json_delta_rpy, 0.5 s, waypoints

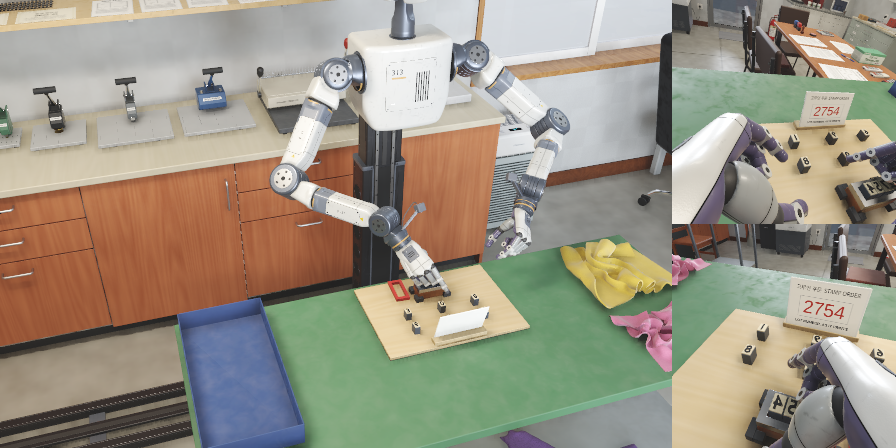R 551 -74 61, 2 57 -82, 100 0 2, 71, tips 15 -12 123, 15 104 124, 7 44 74, -10 40 66, -21 39 59. L 560 94 128, 0 -77 -64, -100 0 0, 28, tips 15 -17 124, 15 -76 126, 6 -43 74, -10 -40 66, -22 -39 59. Base. Camera 1942 -804 1260, -80 25 -55, 30 95 -1

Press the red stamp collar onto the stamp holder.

{"right": {"position": {"x": -25.0, "y": -73.3, "z": 16.0}, "rotation": {"roll": 3.8, "pitch": 0.6, "yaw": -2.0}, "thumb": {"thumb_x": 0.1, "thumb_y": -0.1, "thumb_z": 0.0}, "index": {"index_x": 0.0, "index_y": 2.0, "index_z": -0.3}, "middle": {"middle_x": 0.0, "middle_y": 0.1, "middle_z": -0.4}, "ring": {"ring_x": -0.1, "ring_y": 0.0, "ring_z": -0.6}, "little": {"little_x": 0.3, "little_y": 0.0, "little_z": 0.0}}, "left": {"position": {"x": 0.0, "y": 0.0, "z": 0.1}, "thumb": {"thumb_x": 0.0, "thumb_y": 0.5, "thumb_z": -0.1}, "index": {"index_x": 0.0, "index_y": -0.1, "index_z": 0.0}, "middle": {"middle_x": 0.0, "middle_y": 0.0, "middle_z": 0.1}, "ring": {"ring_x": 0.0, "ring_y": 0.0, "ring_z": -0.5}, "little": {"little_x": 0.2, "little_y": -0.1, "little_z": 0.0}}, "base": {"forward": 0.0, "left": 0.1, "turn_left": 0.0}}
